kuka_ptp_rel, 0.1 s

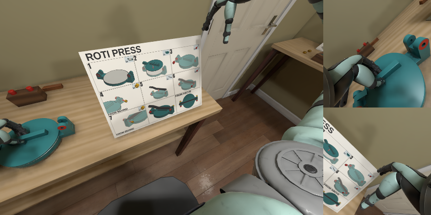R joints 77 97 -26 110 129 -111 73, 458 -350 306, 0 0 -100, 100 0 0, 81, tips 13 -10 103, 18 89 104, 3 89 105. L joints 66 97 -63 133 73 -65 92, 464 299 53, 3 -7 -100, -100 -7 -2, 13, tips 12 -27 104, 18 -53 106, 4 -53 105. Torso joints 205. Base. Camera 157 -33 439, 54 -29 -79, -39 -92 7

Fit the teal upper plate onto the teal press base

R: PTP_REL {A1 0.06, A2 -0.07, A3 -0.04, A4 -0.02, A5 -0.01, A6 -0.07, A7 0.06}
L: PTP_REL {A1 1.15, A2 0.69, A3 0.68, A4 -0.05, A5 2.49, A6 -0.67, A7 -1.01}
L: GRIP(15.9)
L: SET_thumb({thumb_x -0.1, thumb_y 1.2, thumb_z 0.2})
L: SET_index({index_x 0.0, index_y -1.2, index_z -0.1})
L: SET_middle({middle_x 0.0, middle_y -1.0, middle_z 0.2})
